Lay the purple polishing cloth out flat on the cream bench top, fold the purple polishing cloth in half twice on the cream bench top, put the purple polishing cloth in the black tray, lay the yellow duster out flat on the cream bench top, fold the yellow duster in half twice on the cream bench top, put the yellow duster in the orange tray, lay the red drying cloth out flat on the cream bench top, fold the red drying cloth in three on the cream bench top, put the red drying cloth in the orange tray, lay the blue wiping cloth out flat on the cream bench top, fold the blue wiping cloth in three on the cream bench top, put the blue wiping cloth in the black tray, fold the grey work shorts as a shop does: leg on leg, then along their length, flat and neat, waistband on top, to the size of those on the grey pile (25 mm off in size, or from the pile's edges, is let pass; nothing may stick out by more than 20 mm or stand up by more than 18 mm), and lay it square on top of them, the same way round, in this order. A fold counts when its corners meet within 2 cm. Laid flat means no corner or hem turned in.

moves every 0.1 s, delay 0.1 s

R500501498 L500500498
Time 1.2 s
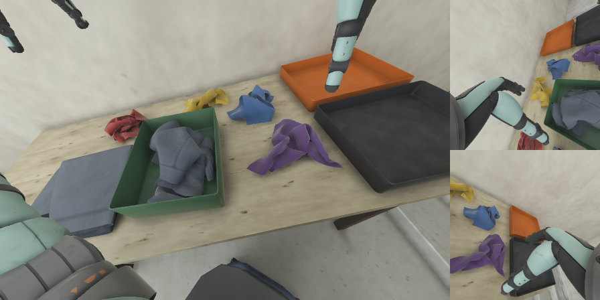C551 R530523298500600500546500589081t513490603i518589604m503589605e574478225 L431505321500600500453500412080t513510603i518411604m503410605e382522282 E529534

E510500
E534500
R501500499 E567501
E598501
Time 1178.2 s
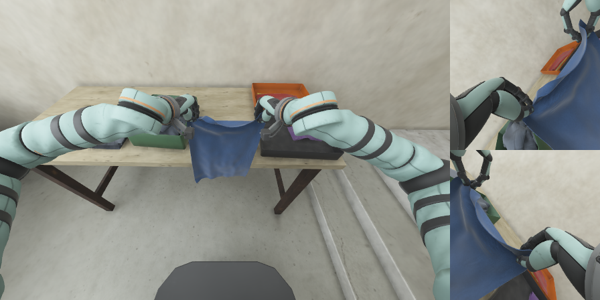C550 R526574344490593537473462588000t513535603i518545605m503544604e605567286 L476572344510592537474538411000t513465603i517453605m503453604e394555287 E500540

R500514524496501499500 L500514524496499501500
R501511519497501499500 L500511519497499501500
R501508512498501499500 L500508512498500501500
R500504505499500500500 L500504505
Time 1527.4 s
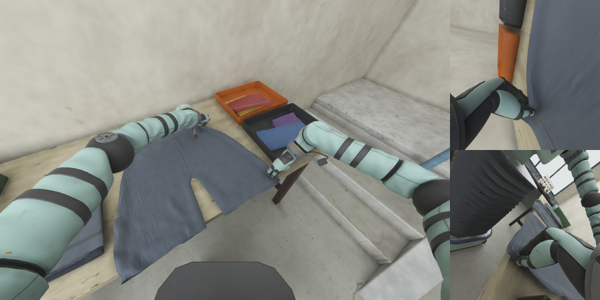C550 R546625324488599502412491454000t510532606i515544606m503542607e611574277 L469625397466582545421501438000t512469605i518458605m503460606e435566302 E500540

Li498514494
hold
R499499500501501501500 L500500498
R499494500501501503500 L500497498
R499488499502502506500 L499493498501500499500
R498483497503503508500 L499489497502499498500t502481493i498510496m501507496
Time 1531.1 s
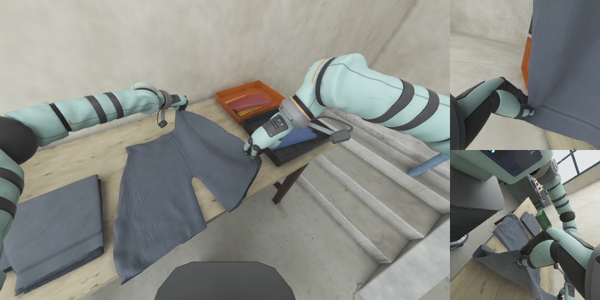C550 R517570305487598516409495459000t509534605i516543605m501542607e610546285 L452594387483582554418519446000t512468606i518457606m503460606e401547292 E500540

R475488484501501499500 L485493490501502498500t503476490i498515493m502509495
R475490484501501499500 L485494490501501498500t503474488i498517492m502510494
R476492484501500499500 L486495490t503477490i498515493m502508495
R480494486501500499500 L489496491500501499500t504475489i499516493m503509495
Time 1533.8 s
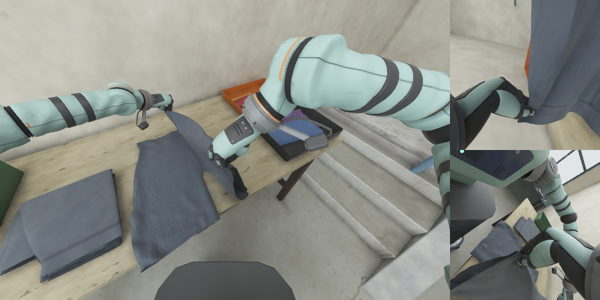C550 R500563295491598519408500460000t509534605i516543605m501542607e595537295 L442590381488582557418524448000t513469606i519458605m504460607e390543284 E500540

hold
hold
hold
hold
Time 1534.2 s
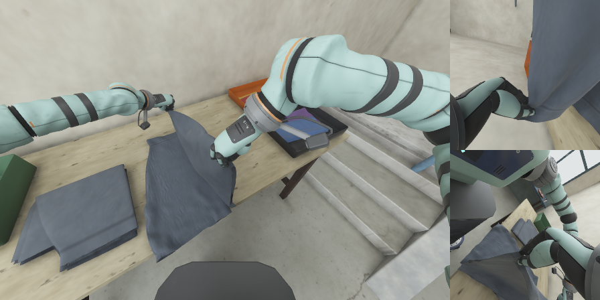C550 R501564295491598519408500460000t509534605i516543605m501542607e596537294 L443590381488582556418524448000t513469606i519458605m504460607e391543285 E500540

hold
hold
hold
hold
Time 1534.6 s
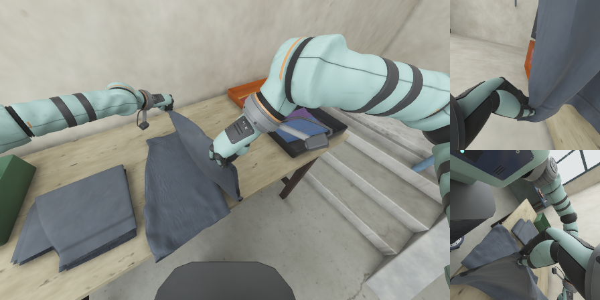C550 R501563295492598519408500460000t509534605i516543605m501542607e596537295 L443590381488582557418524448000t513469606i519458605m504460607e391543285 E500540

hold
hold
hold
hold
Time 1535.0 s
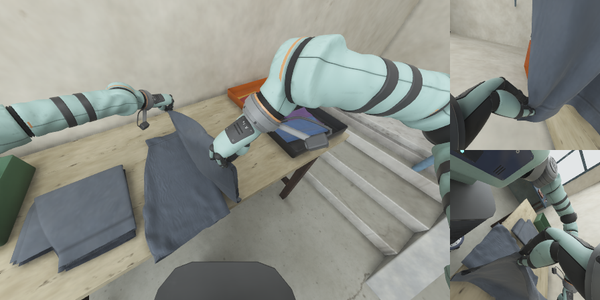C550 R500564295491598519408500460000t509534605i516543605m501542607e595537294 L443590381488582556418524448000t513469606i519458605m504460607e391543284 E500540

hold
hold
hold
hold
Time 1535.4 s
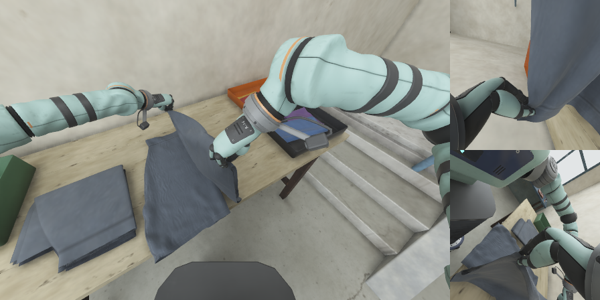C550 R500564295491598519408500460000t509534605i516543605m501542607e595537294 L443590381488582556418524448000t513469606i519458605m504460607e391543284 E500540

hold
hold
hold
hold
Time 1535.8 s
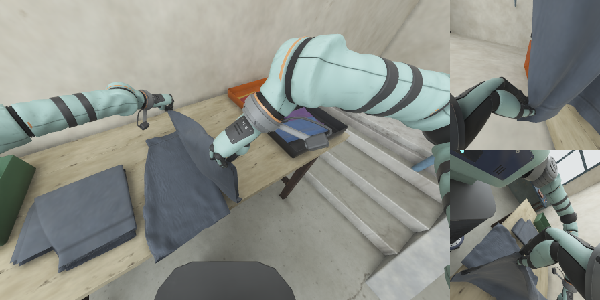C550 R500564295491598519408500460000t509534605i516543605m501542607e595537294 L443590381488582556418524448000t513469606i519458605m504460607e391543284 E500540

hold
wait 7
R496500496501500499500 L498502496501501499500
R491498492502501497500 L494503494502502497500
R484496487503501496500 L490503491503504494500
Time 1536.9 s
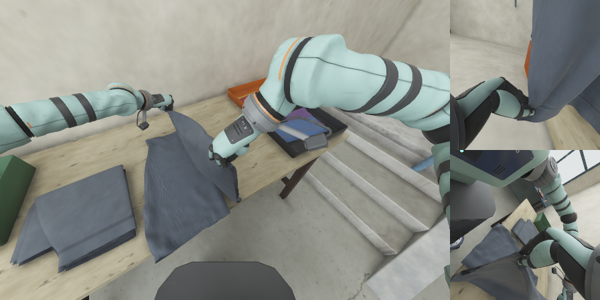C550 R499563294493598520408501460000t509534605i516543605m501542607e592535295 L442590380490581557418525449000t513469606i519458606m504460607e389544283 E500540

R479496484504501495500 L487503489503505493500
R479500484503501496500 L486505490503503495500t501482494i498510496m500507496
R480506485502501498500 L486506491502502497500t502480493i498511496
R480508486502501499500 L487507491t501484495i499508497m501506497
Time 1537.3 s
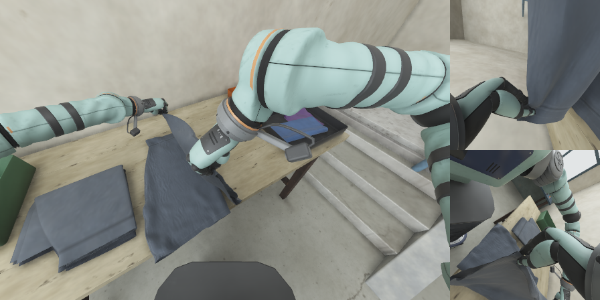C550 R492562289499597524408509462000t509534605i516543605m501542607e584529298 L437592377499580561417534455000t512469606i518458606m503460607e385546279 E500540

R480508487501501499500 L488508490501501499500
R481511487501500498500 L488508491501501498500
R482513487 L489508492501501498500
R483515488501500499500 L490509492501501498500
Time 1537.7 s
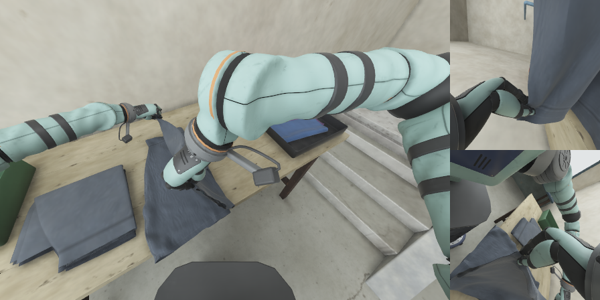C550 R483566284502597526408512463000t509534605i516543605m501542607e573526301 L431595373502579561418536456000t513468606i519457606m503460607e380552273 E500540

R484516489501501499500 L491509493501501499500
R484516489502501499500 L492509494501501499500
R484517489 L492509494501501499500
R485518489501500499500 L493508494501501498500
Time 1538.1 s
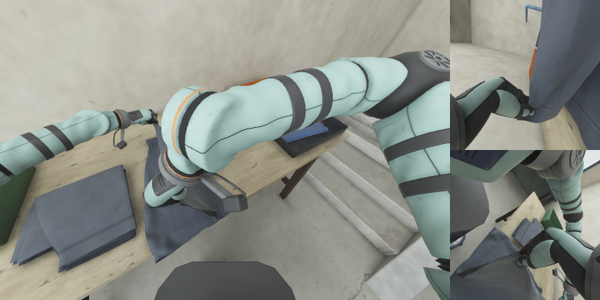C550 R475573279505596528408515464000t509534605i516543605m501542607e562527302 L427599371505578562418539458000t513468606i519457606m503460607e378559269 E500540

R486519490501500499500 L494509494
R487520490501500499500 L494509495501501499500
R488521490 L495508496501501499500
R488521490501500499500 L495508496501500499500
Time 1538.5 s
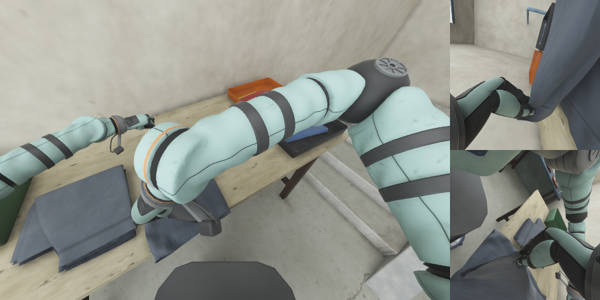C550 R468581275507595529408517464000t509534605i516543605m501542607e552530303 L424603368508577563418541460000t513468606i519457606m503460607e377565265 E500540

R488521490 L495509496501501499500
R489522491501501500500 L496509496501501499500
R490523492501501499500 L496509497501500499500
R491523492 L497508497501500499500
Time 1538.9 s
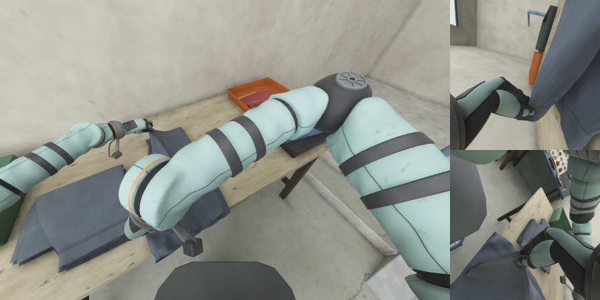C550 R463591271508595530408519465000t509534605i516543605m501542607e543535302 L421606367510576564418543461000t513468606i519457606m503460607e378571263 E500540

R491523492501500499500 L497508497501501499500
R491523492 L497508497
R491522493501500500500 L497508497500500499500
R493519494501500500500 L498506498501500499500
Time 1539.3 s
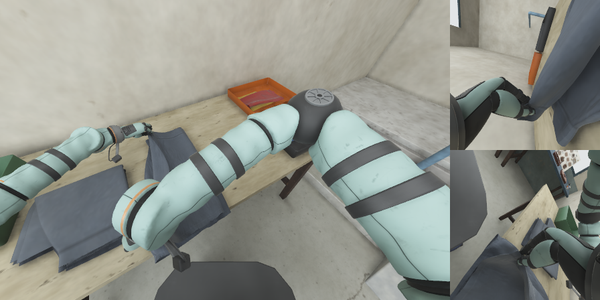C550 R458601268510595531408521466000t509534605i516543605m501542607e536541301 L419610366512576564419545463000t513468606i519457606m503460607e378576261 E500540

R496513494 L500506498
R498507497
hold
hold
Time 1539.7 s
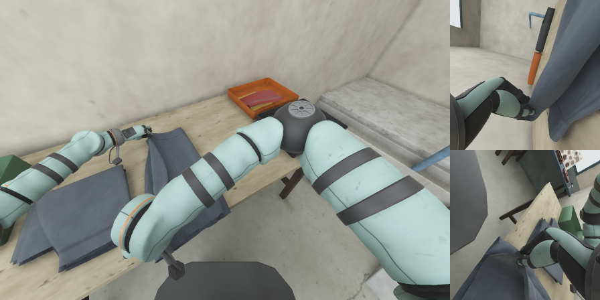C550 R456607267511594531408522466000t509534605i516543605m501542607e532545300 L419612366513575565419546463000t513468606i519457606m503460607e379578260 E500540

hold
L500500499500501500500
hold
L501500499500500500500
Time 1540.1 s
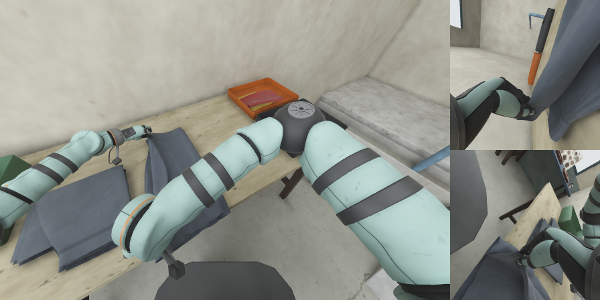C550 R456607267511594531408522466000t509534605i516543605m501542607e532545300 L419612366513575565419546464000t513468606i519457606m503460607e379578260 E500540

R502501499
hold
hold
hold
R503494500e503498501 L502498500
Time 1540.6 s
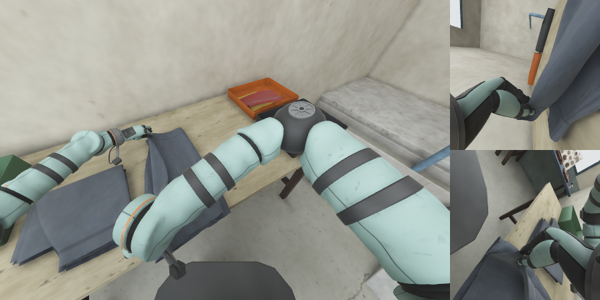C550 R456607267511594531408522466000t509534605i516543605m501542607e532545300 L419612366513575565419546463000t513468606i519457606m503460607e379578260 E500540

R506488502 L503496500500500501500
R509482504 L504493500499499501500e497487504
R512477505 L505491501499499501500
R513475505499500501500 L506491501
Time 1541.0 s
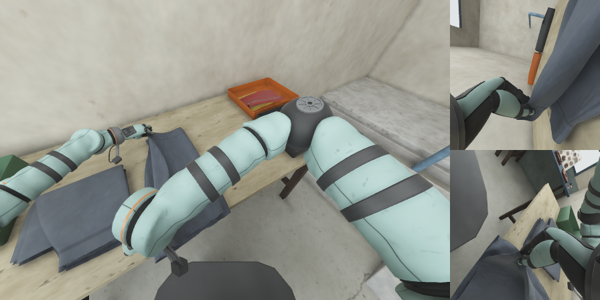C550 R459601268510594531408521466000t509534605i516543605m501542607e537540301 L420610366512576564419545462000t513468606i519457606m503460607e378574261 E500540

R512476506 L506491501500499502500
R513476507499500501500 L506491502499499502500
R514476508499500501500 L506490502
R515477509499500501500 L507490503500500501500
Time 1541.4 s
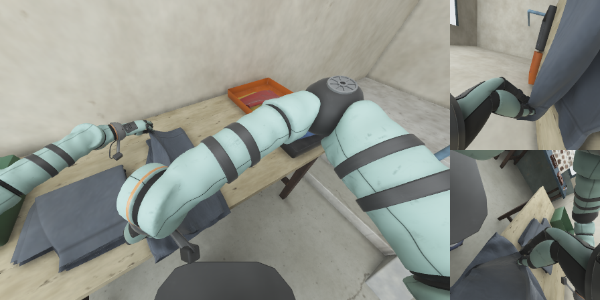C550 R463591271509595530408519466000t509534605i516543605m501542607e543535302 L422607367510576564418543461000t513468606i519457606m503460607e378570263 E500540

R516478509499500501500 L507490503500499502500
R516478509 L508491503499499502500
R516478508499500501500 L509490503499499502500
R517478509499499501500 L509490504499499502500
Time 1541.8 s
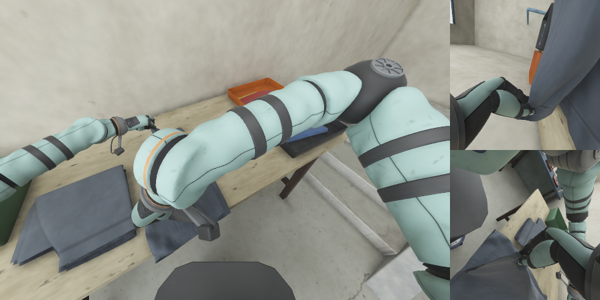C550 R470581276507595529408517465000t509534605i516543605m501542607e553529303 L424602369507577563418541460000t513468606i519457606m503460607e378565266 E500540

R519480510499499501500 L510490506
R520481511499500501500 L512490506499499502500
R521481511499500502500 L512490505e505477512
R521483511499499502500 L513489505499499502500t501483494i498510496
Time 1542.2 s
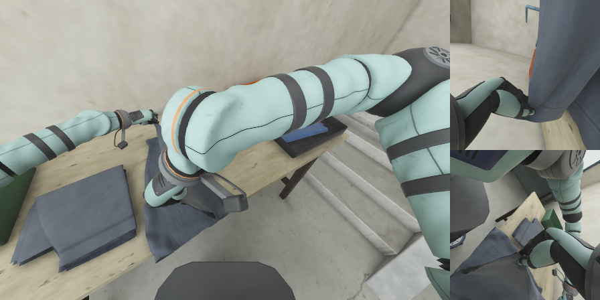C550 R477571280504596527408515464000t509534605i516543605m501542607e565526302 L429598372504578562418538458000t513468606i519457606m503460607e379558270 E500540

R522485511499499501500 L515489507499499502500t501484495i498509497
R523486511499500501500 L516489508499498502500t501483494i498510496
R523487511498500502500 L517490509499498502500t501484495i498509497
R519491510 L515492508499499502500t501483494i498510496
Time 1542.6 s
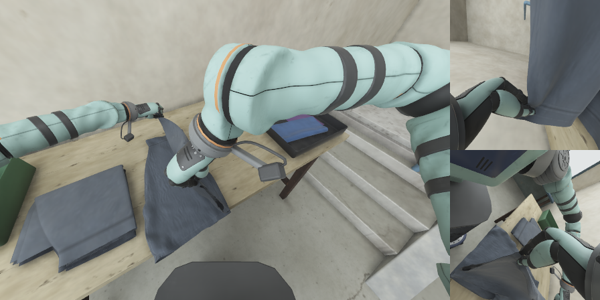C550 R487563286501597526408511463000t509534605i516543605m501542607e578525299 L434593375501579561417535456000t513468606i519457606m503460607e383547276 E500540

R513494507500500501500 L511495506t501484495i498509497
R506497503 L505497502500500501500
hold
L501500499
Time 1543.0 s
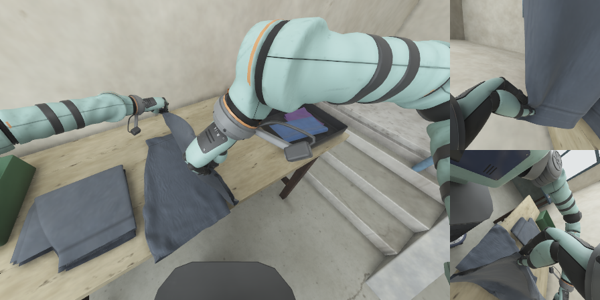C550 R492560289499597524408508463000t509534605i516543605m501542607e584526297 L439591378499580560417533455000t513468606i519457606m503460607e386543280 E500540

hold
hold
hold
hold
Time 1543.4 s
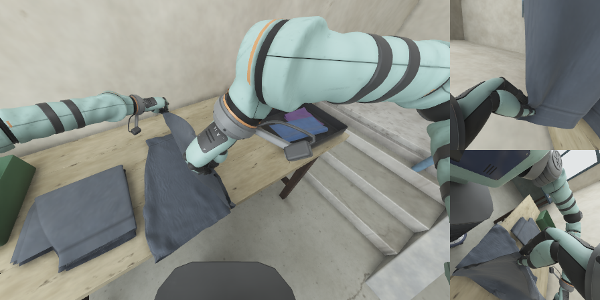C550 R492560289499597525408509463000t509534605i516543605m501542607e585526297 L439591378499580560417533455000t513468606i519457606m503460607e387543280 E500540

hold
R500500498 L501500498
hold
hold
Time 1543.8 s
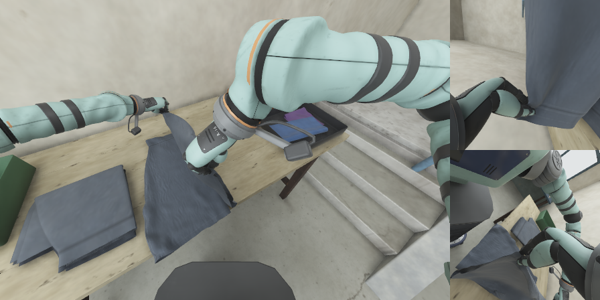C550 R492560289499597525408509463000t509534605i516543605m501542607e584526297 L439591378499580560417533455000t513468606i519457606m503460607e387542280 E500540

hold
hold
hold
hold
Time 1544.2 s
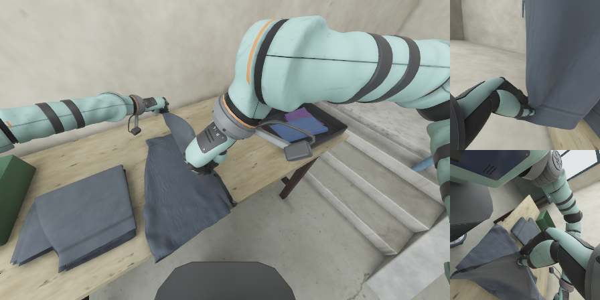C550 R492560289499597525408509463000t509534605i516543605m501542607e584526297 L439591378499580560417533455000t513468606i519457606m503460607e387542280 E500540

hold
hold
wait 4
R499502497 L500501498
R497505495 L497503496
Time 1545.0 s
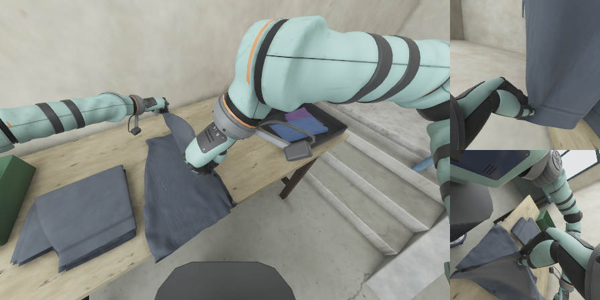C550 R492560289499597525408509463000t509534605i516543605m501542607e584526297 L439591378499580560417533455000t513468606i519457606m503460607e387542280 E500540

R495507493 L495503495501500499500
R493508493 L493503494
R492509493 L492504494
R491509493500500499500e488505505 L492505494501500499500
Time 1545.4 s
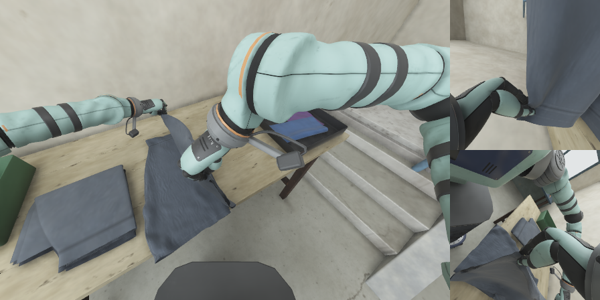C550 R490563287499597525408509463000t509534605i516543605m501542607e582527298 L437592376500579561417534455000t513468606i519457606m503460607e385544278 E500540

R491509493 L493504494501501499500
R491509493501500499500 L494504495
R491509493 L494506495501500499500
R491508493 L494505495501500499500
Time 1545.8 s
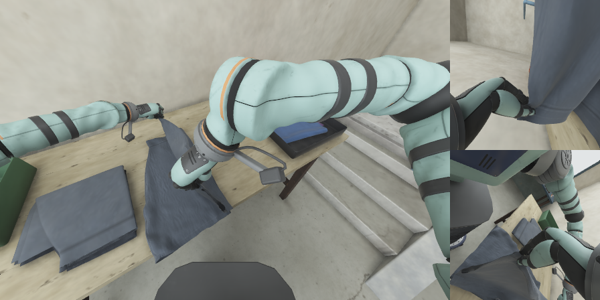C550 R486567285501597525408511463000t509534605i516543605m501542607e576529301 L433594375501579561417535456000t513468606i519457606m503460607e382549276 E500540

R493507494501500500500 L496504496
R496506496501500499500 L497502497
L499501498
hold
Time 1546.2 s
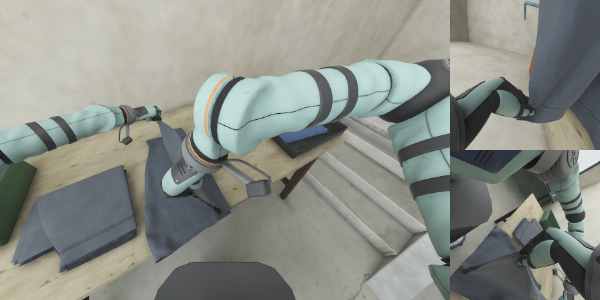C550 R482570283502597526408512463000t509534605i516543605m501542607e572529302 L431596373502579562418536456000t513468606i519457606m503460607e381552273 E500540

hold
hold
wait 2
R500501499
R497504497 L499501498501501499500
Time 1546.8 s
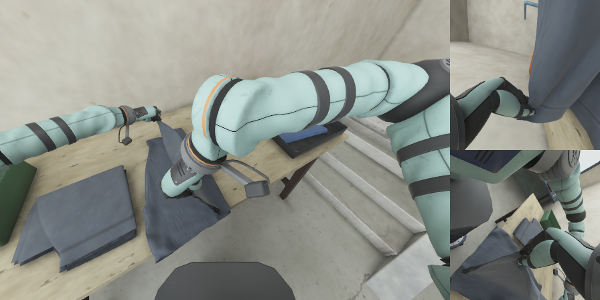C550 R482571283502597526408512463000t509534605i516543605m501542607e572529302 L431596373502579562418536456000t513468606i519457606m503460607e381552273 E500540

R494507495 L497503496
R491509492501501499500 L495506495500501499500
R488511490 L493507494500501499500
R486512489501500499500m503489494 L492507494501501498500
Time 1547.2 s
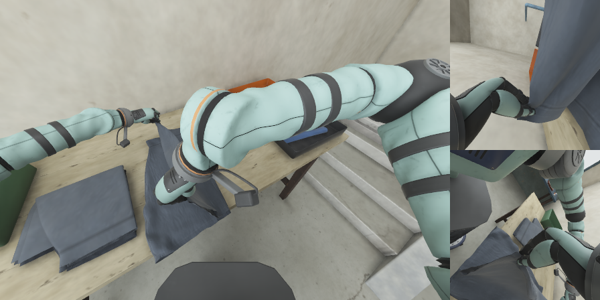C550 R479574281503596526408513464000t509534605i516543605m501542607e568529302 L429598372504578562418538458000t513468606i519457606m503460607e379555271 E500540

R486512489501500499500 L492507494501501498500
R487513489501501499500 L493508494501502499500
R488513490 L494508495501501499500
R489515491501500499500 L495508496501501499500
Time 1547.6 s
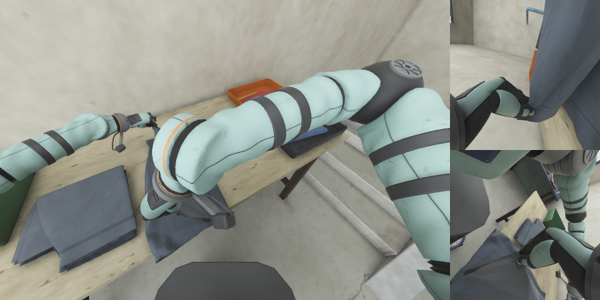C550 R472579277505596528408515465000t511534605i517543605m505542607e559530303 L426601370507577563418540460000t513468606i519457606m503460607e378562268 E500540

R489516492 L495508496501501499500
R489516491501500499500 L495508496
R489516491 L496508496501500499500
R489516491501501500500 L496508496
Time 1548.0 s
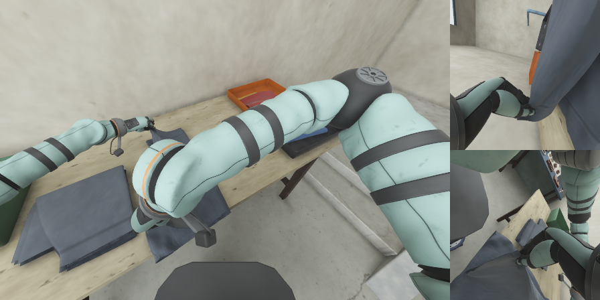C550 R467586273507595529408518465000t511534605i517543605m505542607e550532303 L423604368509577564418542461000t513468606i519457606m503460607e378567265 E500540

R489516491501501500500 L496507496501501499500
R490517492501500499500 L497507496
R491517493501500499500 L497508496
R492518493 L497508497500500499500
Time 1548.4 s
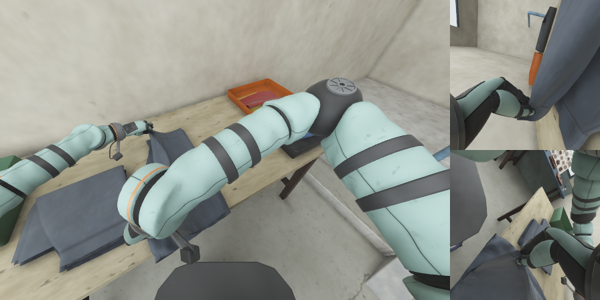C550 R462593270509595530408519466000t511534605i517543605m505542607e542536302 L421608367511576564418543462000t513468606i519457606m503460607e378572263 E500540

R492518493501500500500 L498508497501501499500
R492518493501500499500 L498508497501501499500
R491518493 L497507497
R492519493501500499500 L498507497501500499500
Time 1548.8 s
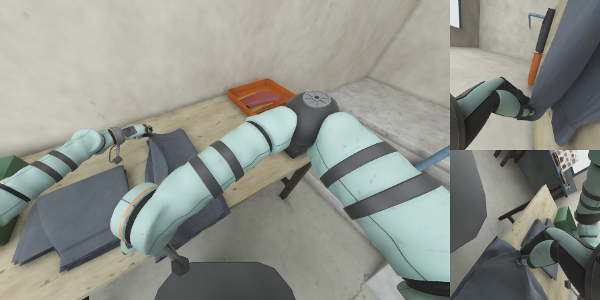C550 R458601267510595531408521466000t511534605i517543605m505542607e536540301 L420611366513575565419545463000t513468606i519457606m503460607e379576261 E500540

R493519493 L498508498
R494520494 L497507499501501499500
R494520496501501499500 L498508498e501506500
R494520496 L499509498
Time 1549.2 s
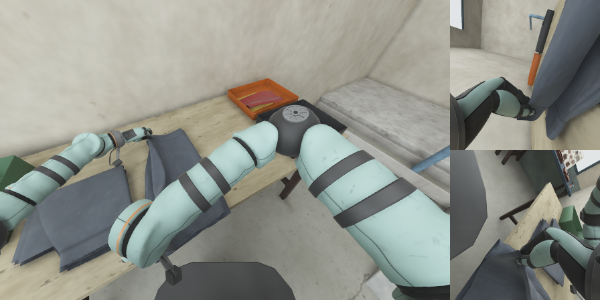C550 R454610265512594532408522467000t511534605i517543605m505542607e530546299 L418614365515574565419547465000t513468606i519457606m503460607e380580260 E500540

R494519496 L498508498501500499500
R496515496501500500500 L499506498
R498511496 L501506498500501499500
R499506498
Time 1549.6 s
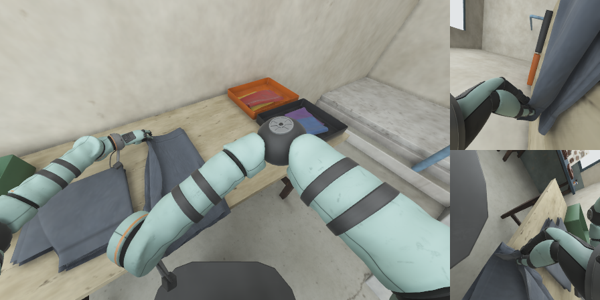C550 R452616263513594533409524467000t511534605i517543605m505542607e526550297 L418617365516574566420548465000t513468606i519457606m503460607e381582259 E500540

R500502498500500500500
hold
R501501499
hold
hold
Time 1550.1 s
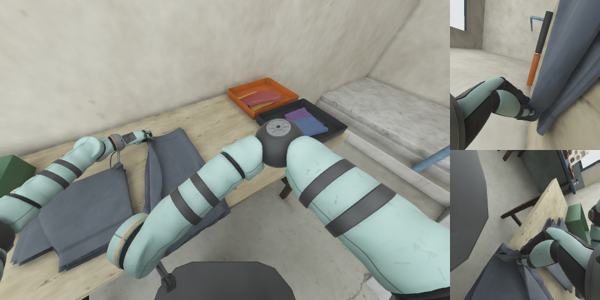C550 R451617263513594533409524468000t511534605i517543605m505542607e525551297 L418617365516574565420548466000t513468606i519457606m503460607e381583259 E500540

hold
R502501500
hold
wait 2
R503494501 L502497500500500501500
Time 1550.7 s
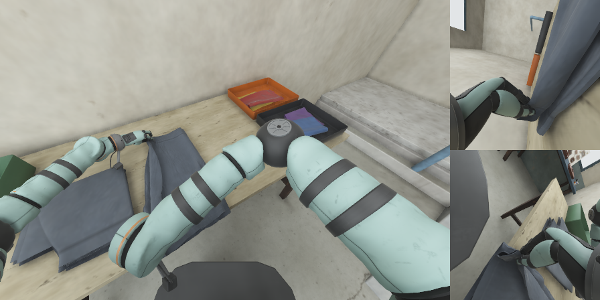C550 R452617263513594533408524468000t511534605i517543605m505542607e526552297 L418617365516574565420548466000t513468606i519457606m503460607e381583259 E500540

R507487504 L504493501500499501500
R512481507499500501500 L507489503499498502500
R515475509498499502500 L510486504
R517473510 L510485504499499502500
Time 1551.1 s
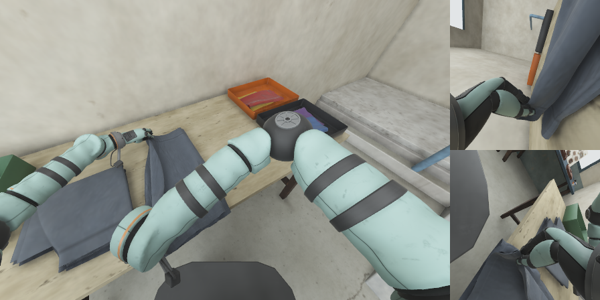C550 R454612265512594532408523467000t511534605i517544605m505542607e530548299 L419615365514575565419547464000t513468606i519457606m503460607e380580260 E500540

R517474510499500501500 L510485504499498503500
R517474510499500501500 L509485504
R517473510499499501500 L509486504499499502500
R517473509499499501500 L510487505499499502500
